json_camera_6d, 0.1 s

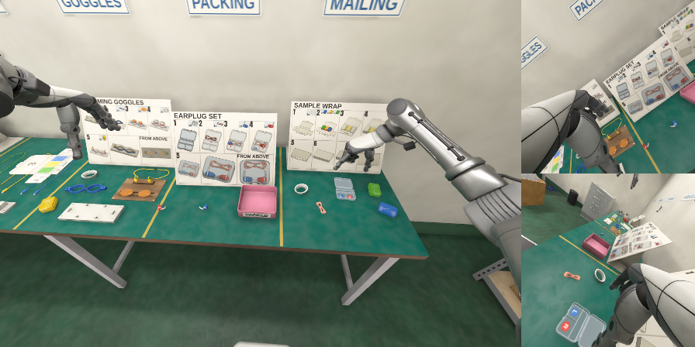R 342 -20 753, 0 73 69, -99 -10 10, 65, tips 10 -4 134, 16 106 136, 7 47 80, -11 43 71. L -394 -84 485, 0 73 68, -6 68 -73, 104, tips 9 10 133, 25 -112 135, 6 -113 135, -11 -113 131. Base. Head 3 43. Camera 626, 0 -73 -68
{"right": {"position": [0.342, -0.020, 0.753], "rotation": [-0.142, 0.679, -0.720, -0.990, -0.098, 0.104], "gripper": 0.065, "thumb": [0.010, -0.004, 0.134], "index": [0.016, 0.106, 0.136], "middle": [0.007, 0.047, 0.080], "ring": [-0.011, 0.043, 0.071]}, "left": {"position": [-0.394, -0.084, 0.485], "rotation": [0.998, 0.040, -0.044, -0.060, 0.682, -0.729], "gripper": 0.104, "thumb": [0.009, 0.010, 0.133], "index": [0.025, -0.112, 0.135], "middle": [0.006, -0.113, 0.135], "ring": [-0.011, -0.113, 0.131]}, "base": [0.000, 0.000, 0.000], "head": [0.060, 0.750]}

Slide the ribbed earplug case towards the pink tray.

{"right": {"position": [0.342, -0.004, 0.768], "rotation": [-0.144, 0.680, -0.719, -0.990, -0.098, 0.105], "gripper": 0.061, "thumb": [0.010, -0.001, 0.134], "index": [0.016, 0.104, 0.136], "middle": [0.006, 0.047, 0.081], "ring": [-0.011, 0.044, 0.072]}, "left": {"position": [-0.394, -0.084, 0.485], "rotation": [0.998, 0.040, -0.044, -0.059, 0.682, -0.729], "gripper": 0.104, "thumb": [0.009, 0.010, 0.133], "index": [0.025, -0.112, 0.135], "middle": [0.006, -0.113, 0.135], "ring": [-0.011, -0.113, 0.131]}, "base": [0.000, 0.000, 0.000], "head": [0.060, 0.750]}
